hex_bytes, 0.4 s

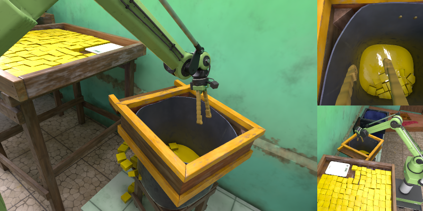R 253 482 706, 25 94 -24, -67 -1 -74, 65. Camera 1258, 5 52 85, 100 -9 0

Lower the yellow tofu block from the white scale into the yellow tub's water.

99980F39E80080080000A
